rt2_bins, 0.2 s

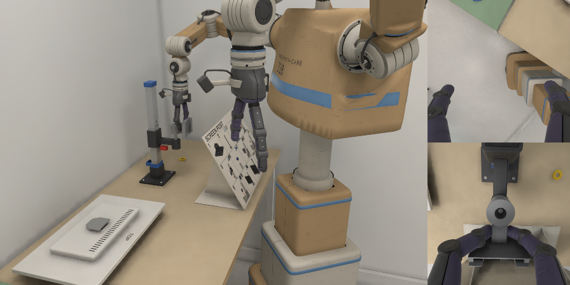R 354 -401 1004, 2 -1 -100, -56 -83 0, 15, tips 0 -15 145, 0 17 146. L 351 347 1200, 0 0 -100, 0 -100 0, 126, tips 0 75 146, 0 -74 147. Base. Camera 558 925 1447, -23 -91 -36, -97 25 -3

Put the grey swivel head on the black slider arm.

0 128 128 127 128 128 128 255 128 128 128 128 128 128 128 128 128 128 128 128 0 128 128 128 128 128 128 128 128 128
